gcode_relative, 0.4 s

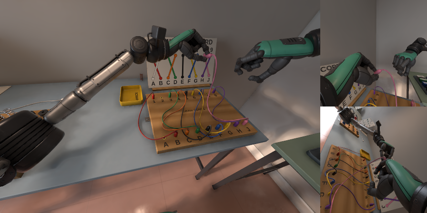R 471 -348 1012, 29 17 -94, 42 86 29, 14, tips 17 27 106, 17 67 108, 7 44 74, -10 40 66, -21 39 59. L 561 -248 1052, -23 -86 -46, -55 50 -66, 1, tips 15 -35 124, 16 -57 125, 7 -45 63, -10 -43 56, -22 -42 51. Base. Camera 214 -18 1165, 71 -18 -69, -19 -98 6

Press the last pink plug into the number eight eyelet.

T1 G91 G1 X15.9 Y52.5 Z62.5 A-4.3 B-14.7 C9.2 S13.3
T2 G91 G1 X0.0 Y0.0 Z0.0 A0.0 B0.0 C0.0 S0.0
